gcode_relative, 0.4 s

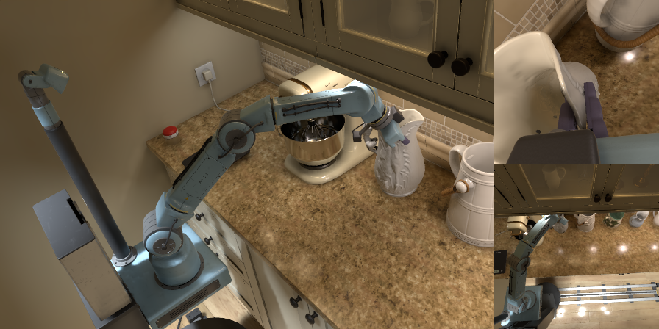R 697 -362 227, 51 -31 -80, -56 -83 -4, 9. Base. Camera -129 -1070 1036, 35 71 -61, 80 -56 -20

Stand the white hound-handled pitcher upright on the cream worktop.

G91 G1 X9.3 Y4.4 Z-5.1 A0.0 B0.0 C0.0 S0.0
